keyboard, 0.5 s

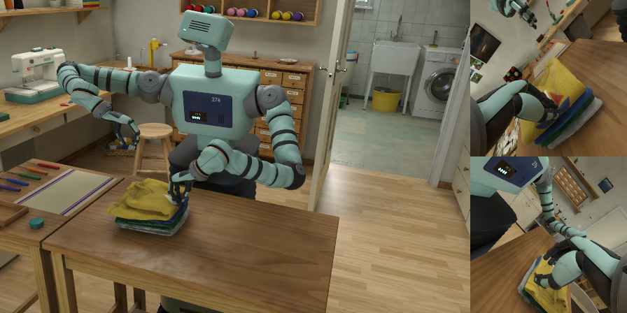R -319 497 1223, 25 97 -6, 94 -26 -22, 30, tips 13 18 104, 18 61 105, 3 60 105. L -135 608 1056, -10 99 2, 97 10 -23, 0, tips 14 -32 106, 19 -43 106, 4 -41 104. Base. Camera 689, 2 40 92, 100 -5 0

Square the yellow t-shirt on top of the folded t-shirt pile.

L> d5 f1 s1
